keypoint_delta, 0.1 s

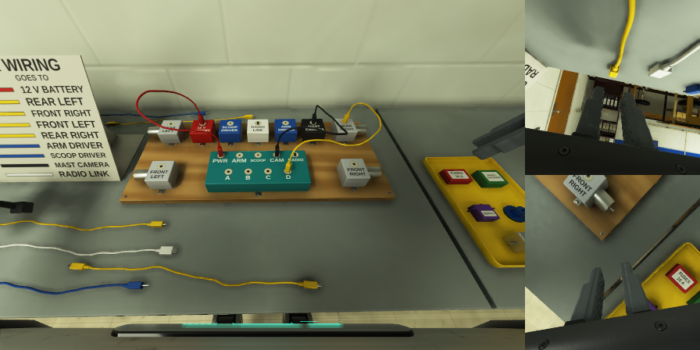R 395 249 249, -26 95 16, 55 0 84, 21. L -679 394 182, -82 57 1, -1 0 -100, 21. Base. Head 0 53. Camera 450, 0 80 60, 100 0 0

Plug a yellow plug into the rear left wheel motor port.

R500500500 L477516502500500498500500498 B500500500 E500500
